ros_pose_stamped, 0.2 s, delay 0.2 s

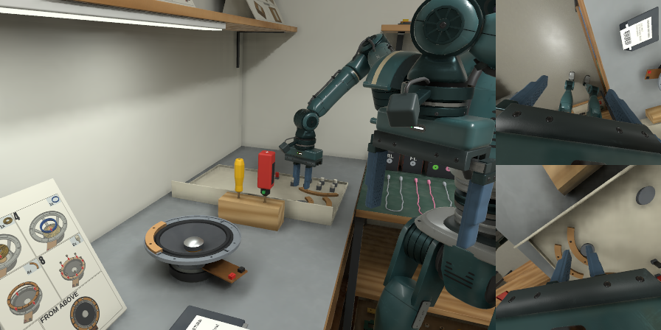R 59 -515 96, 0 -1 -100, 28 -96 1, 28. L 457 120 336, 0 0 -100, 0 -100 0, 110. Base. Camera 852 353 524, -53 -79 -30, -83 55 2
right_pose: {position: {x: 0.0587, y: -0.5154, z: 0.0957}, orientation: {x: 0.990, y: 0.142, z: 0.001, w: 0.004}}
right_gripper: {position: 0.0284}
left_pose: {position: {x: 0.4565, y: 0.1200, z: 0.3358}, orientation: {x: 1.000, y: 0.000, z: 0.000, w: 0.000}}
left_gripper: {position: 0.1100}
base: {forward: 0.0000, left: 0.0000, turn_left: 0.000}

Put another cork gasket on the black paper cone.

right_pose: {position: {x: 0.0465, y: -0.5001, z: 0.0472}, orientation: {x: 0.992, y: 0.123, z: -0.002, w: 0.001}}
left_pose: {position: {x: 0.4568, y: 0.1200, z: 0.3355}, orientation: {x: 1.000, y: 0.000, z: 0.000, w: 0.000}}
